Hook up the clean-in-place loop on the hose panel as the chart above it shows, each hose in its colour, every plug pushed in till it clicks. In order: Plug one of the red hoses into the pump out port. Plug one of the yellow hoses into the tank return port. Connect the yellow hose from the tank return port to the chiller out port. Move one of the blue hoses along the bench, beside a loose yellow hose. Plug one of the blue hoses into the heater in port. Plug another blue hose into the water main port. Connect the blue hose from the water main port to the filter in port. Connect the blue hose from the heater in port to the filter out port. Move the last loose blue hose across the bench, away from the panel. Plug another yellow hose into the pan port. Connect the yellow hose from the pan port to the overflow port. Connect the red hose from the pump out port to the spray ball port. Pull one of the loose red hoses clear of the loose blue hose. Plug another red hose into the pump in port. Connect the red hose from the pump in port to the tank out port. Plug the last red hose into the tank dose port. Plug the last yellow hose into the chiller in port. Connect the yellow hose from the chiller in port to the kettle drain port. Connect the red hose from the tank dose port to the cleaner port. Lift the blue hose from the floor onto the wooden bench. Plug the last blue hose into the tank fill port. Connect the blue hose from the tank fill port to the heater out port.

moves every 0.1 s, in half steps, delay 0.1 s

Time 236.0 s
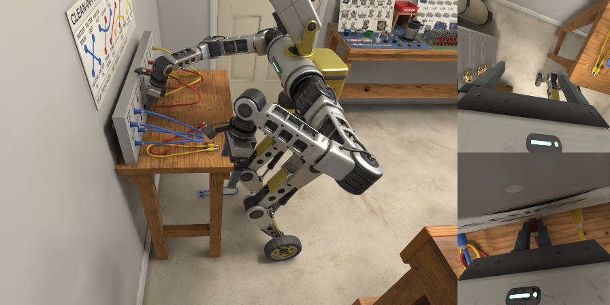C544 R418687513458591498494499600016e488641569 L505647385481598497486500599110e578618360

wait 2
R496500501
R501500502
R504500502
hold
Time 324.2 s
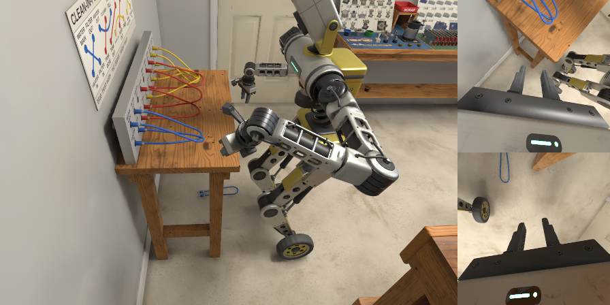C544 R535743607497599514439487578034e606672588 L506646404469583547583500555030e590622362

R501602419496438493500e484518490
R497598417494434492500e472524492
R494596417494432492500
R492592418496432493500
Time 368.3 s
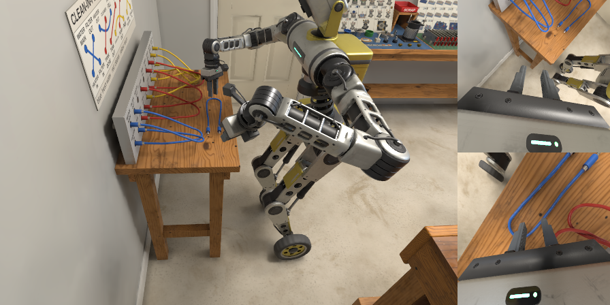C544 R490684536507597477436486425031e535646598 L506632404469583547583500555030e590609362

R491490414491558479504
R492492411488558482500
R495492411486558483497
R493496413483560483500
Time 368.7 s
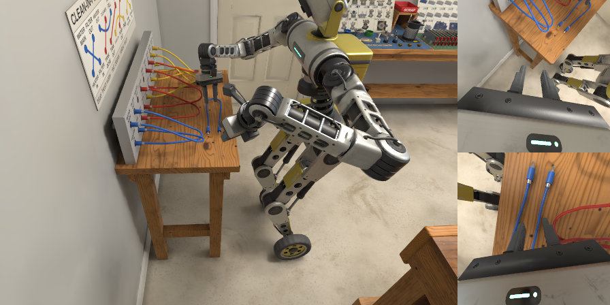C544 R488682517508594466409493460035e529653586 L506632404469583547583500555030e590609362

R492504418483558486500
R493526441487542490500
R493542467492524496500
R494532487496510498500
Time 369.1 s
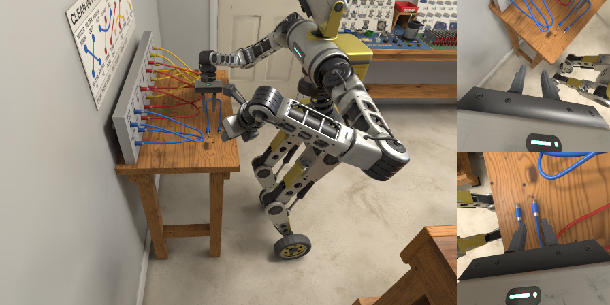C544 R486686502502589454400500495031e531659579 L506632404469583547583500555030e590609362

R497512497
hold
hold
R500526482500500503497
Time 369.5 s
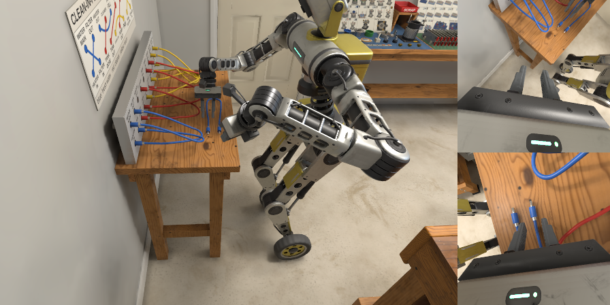C544 R486689501502588453400500497031e531660578 L506632404469583547583500555030e590609362

R501552466
R499558464
R497546474
R500528487
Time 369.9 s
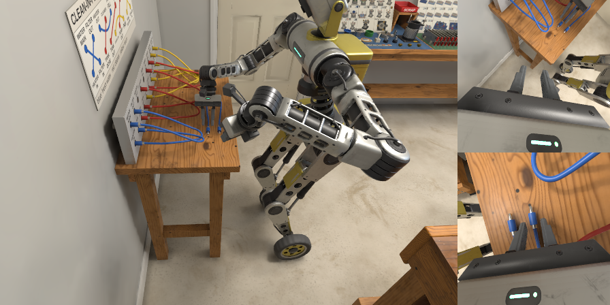C544 R485698495501588453400500497028e532663573 L506632404469583547583500555030e590609362

hold
hold
R500500500500500500472
hold
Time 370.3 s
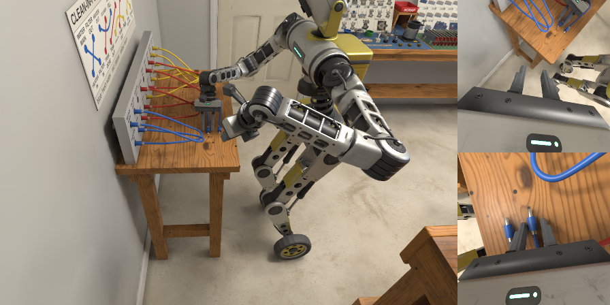C544 R486701494501588453400499497028e533664573 L506632404469583547583500555030e590609362

hold
hold
hold
hold
R500476503
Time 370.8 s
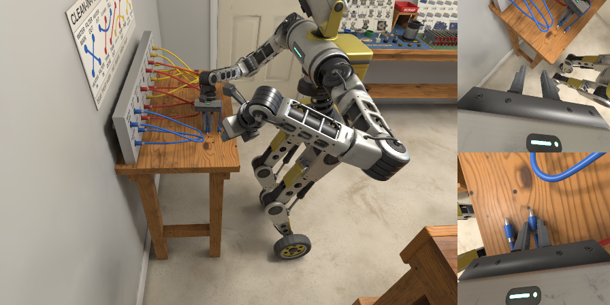C544 R486701494501588453400499497016e533664573 L506632404469583547583500555030e590609362

R501454507
R501446507
R500450503
R497450503500502500500
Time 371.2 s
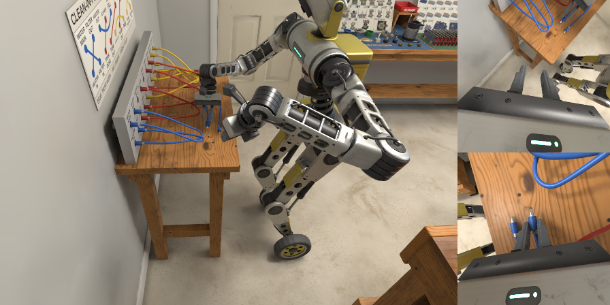C544 R486690495500588453400499497016e530661574 L506632404469583547583500555030e590609362

R495452507500506500500
R489456509500510500500
R482462512500514500500
R466466518500524500500
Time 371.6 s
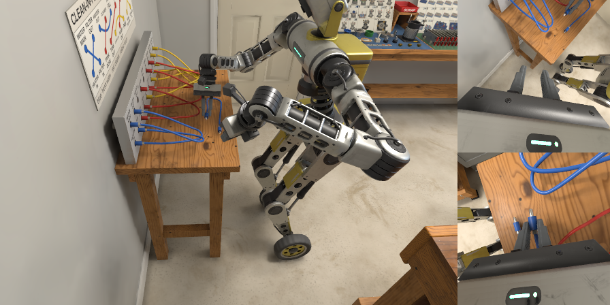C544 R483681497497588453400499505016e527659575 L506632404469583547583500555030e590609362

R452470524499534498500
R443470531500542500500
R439470540500546500500
R441470541500548500500
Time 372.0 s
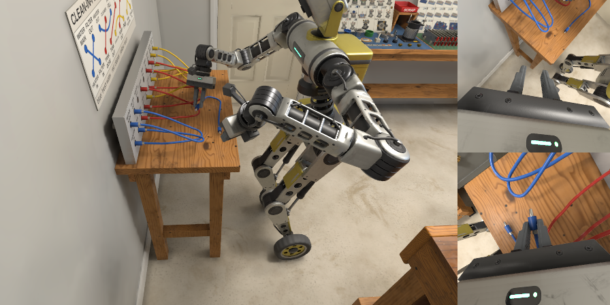C544 R472674504484588455406500534016e525656576 L506632404469583547583500555030e590609362

R441472541500548500500
R438474541500548500500
R436474542500548500500
R436472542501548502500
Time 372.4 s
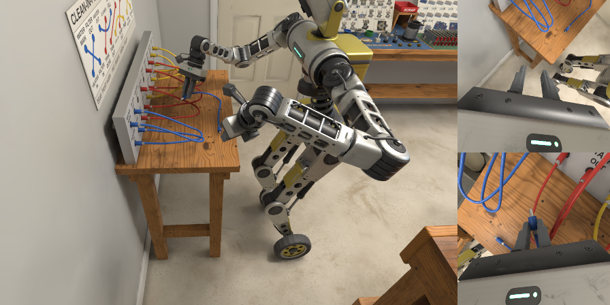C544 R459668513469588464424500565016e522653576 L506632404469583547583500555030e590609362

R437474544501548502500
R439476542500548500500
R441480541500548500500
R440484544500548500500
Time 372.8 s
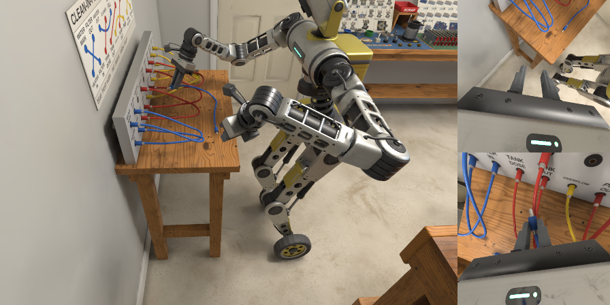C544 R445663522458588477452500588016e518650573 L506632404469583547583500555030e590609362

R439488545498548501500
R442494543500544503500
R447500536501540502500
R455504527500532500500
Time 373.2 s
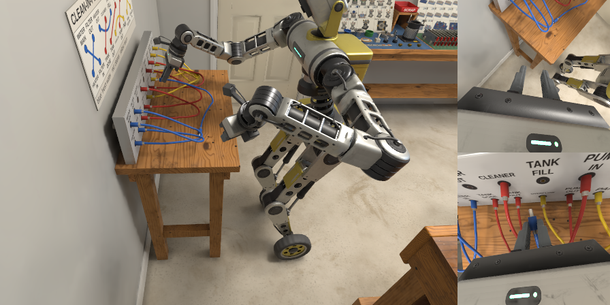C544 R433662531453588492483500599016e514646569 L506632404469583547583500555030e590609362

R461506522500522500500
R472506513501512502500
R483502501
R490500498500500500500
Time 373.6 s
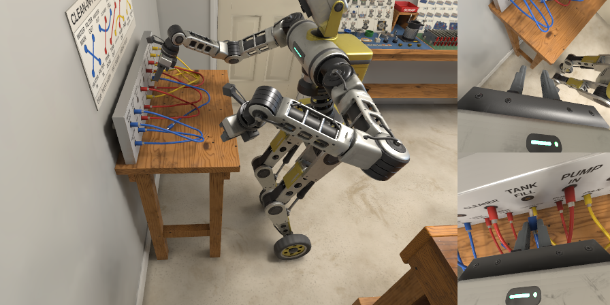C544 R427663534452588497494500600016e511644566 L506632404469583547583500555030e590609362

R492500499
R493502501
R494502499
hold
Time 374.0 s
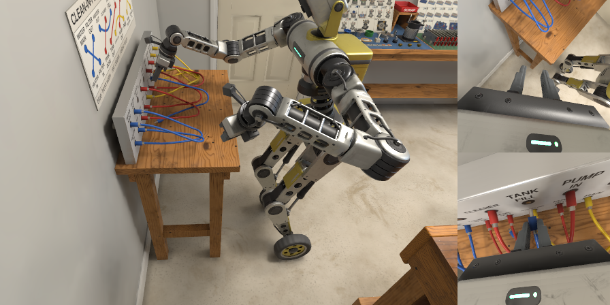C544 R425663534452588497494500600016e510643566 L506632404469583547583500555030e590609362

hold
hold
R526496491496490498500
R554494481493478498500
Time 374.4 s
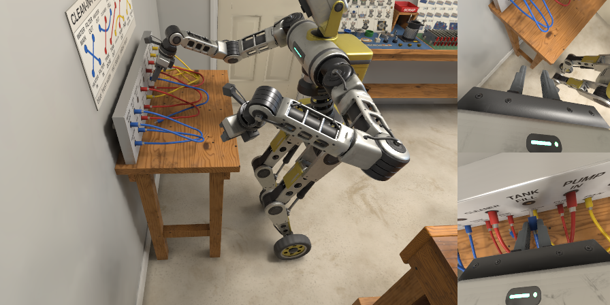C544 R427663533452588495491501600016e511644567 L506632404469583547583500555030e590609362

R567494481490472498500
R569492483489470496500
R570492484485468494500
R572490480482468494500
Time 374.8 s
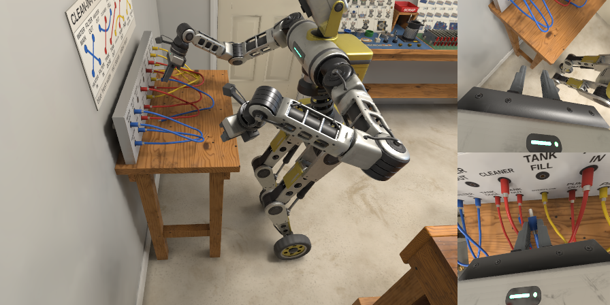C544 R441661529457587477470510595016e518650574 L506632404469583547583500555030e590609362

R570488481479472494500
R569488483477474491500
R564490481474476490500
R562488480471480490500
